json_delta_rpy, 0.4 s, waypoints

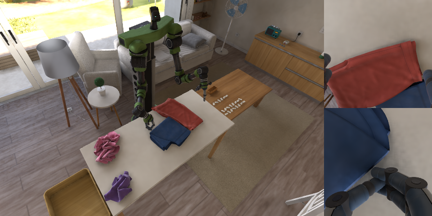R 370 -396 812, 34 -5 -94, -57 -80 -16, 0, tips 0 2 141, 12 -1 144, -12 0 144. L 535 105 1030, 0 0 -100, 87 -49 0, 126, tips 0 75 145, 12 -74 147, -12 -74 146. Base. Camera 1020 -1048 2140, -42 51 -75, 73 68 5

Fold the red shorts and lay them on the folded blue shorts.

{"right": {"position": {"x": 11.7, "y": -8.0, "z": 0.6}, "rotation": {"roll": 0.0, "pitch": -0.1, "yaw": 0.0}, "thumb": {"thumb_x": 0.0, "thumb_y": 15.5, "thumb_z": -9.5}, "index": {"index_x": 0.0, "index_y": -13.5, "index_z": -7.0}, "middle": {"middle_x": 0.0, "middle_y": -13.5, "middle_z": -7.0}}, "left": {"position": {"x": 0.1, "y": 0.0, "z": -0.1}, "rotation": {"roll": 0.0, "pitch": 0.1, "yaw": 0.0}, "thumb": {"thumb_x": 0.0, "thumb_y": 0.2, "thumb_z": -0.1}, "index": {"index_x": 0.0, "index_y": -0.4, "index_z": -0.4}, "middle": {"middle_x": 0.0, "middle_y": -0.1, "middle_z": -0.1}}}
